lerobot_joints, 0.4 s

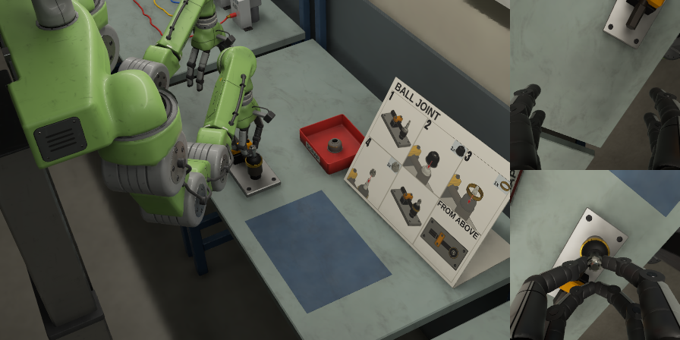R joints -51 24 31 50 130 134 -33, 415 221 110, 0 0 -100, -82 -57 0, 10, tips 18 -13 145, 18 13 145, -18 4 145, -18 -5 146. L joints 38 -3 75 41 61 -149 48, 442 480 181, 0 0 -100, -91 -42 0, 126, tips 18 74 146, 18 -74 146, -18 -74 147, -18 74 147. Torso joints 807. Base. Camera -70 -1061 1260, 27 69 -67, 90 -43 -8
{"right_j1.pos": -51.4, "right_j2.pos": 24.5, "right_j3.pos": 31.0, "right_j4.pos": 50.3, "right_j5.pos": 130.4, "right_j6.pos": 133.8, "right_j7.pos": -33.2, "right_grip.pos": 8, "right_thumb_x.pos": 18.3, "right_thumb_y.pos": -12.8, "right_thumb_z.pos": 144.9, "right_index_x.pos": 18.4, "right_index_y.pos": 13.3, "right_index_z.pos": 145.0, "right_middle_x.pos": -18.4, "right_middle_y.pos": 4.3, "right_middle_z.pos": 145.3, "right_ring_x.pos": -18.4, "right_ring_y.pos": -4.7, "right_ring_z.pos": 145.6, "left_j1.pos": 37.9, "left_j2.pos": -3.5, "left_j3.pos": 75.4, "left_j4.pos": 41.3, "left_j5.pos": 60.8, "left_j6.pos": -148.7, "left_j7.pos": 47.6, "left_grip.pos": 100, "left_thumb_x.pos": 18.0, "left_thumb_y.pos": 74.1, "left_thumb_z.pos": 146.5, "left_index_x.pos": 18.4, "left_index_y.pos": -74.3, "left_index_z.pos": 146.5, "left_middle_x.pos": -18.4, "left_middle_y.pos": -73.8, "left_middle_z.pos": 146.8, "left_ring_x.pos": -18.4, "left_ring_y.pos": 73.8, "left_ring_z.pos": 146.6, "t1.pos": 806.6, "forward.pos": 0.0, "left.pos": 0.0, "turn_left.pos": 0.0}

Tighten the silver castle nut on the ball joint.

{"right_j1.pos": -51.4, "right_j2.pos": 26.9, "right_j3.pos": 28.2, "right_j4.pos": 50.5, "right_j5.pos": 129.9, "right_j6.pos": 134.2, "right_j7.pos": -20.1, "right_grip.pos": 0, "right_thumb_x.pos": 18.4, "right_thumb_y.pos": 15.2, "right_thumb_z.pos": 128.7, "right_index_x.pos": 19.4, "right_index_y.pos": -27.6, "right_index_z.pos": 116.1, "right_middle_x.pos": -18.4, "right_middle_y.pos": -36.5, "right_middle_z.pos": 112.5, "right_ring_x.pos": -18.4, "right_ring_y.pos": 36.1, "right_ring_z.pos": 112.5, "left_j1.pos": 37.9, "left_j2.pos": -3.5, "left_j3.pos": 75.4, "left_j4.pos": 41.3, "left_j5.pos": 60.8, "left_j6.pos": -148.7, "left_j7.pos": 47.6, "left_grip.pos": 100, "left_thumb_x.pos": 18.1, "left_thumb_y.pos": 74.0, "left_thumb_z.pos": 146.5, "left_index_x.pos": 18.4, "left_index_y.pos": -73.8, "left_index_z.pos": 146.6, "left_middle_x.pos": -18.4, "left_middle_y.pos": -73.1, "left_middle_z.pos": 146.9, "left_ring_x.pos": -18.4, "left_ring_y.pos": 73.7, "left_ring_z.pos": 146.7, "t1.pos": 806.8, "forward.pos": 0.1, "left.pos": 0.0, "turn_left.pos": 0.0}
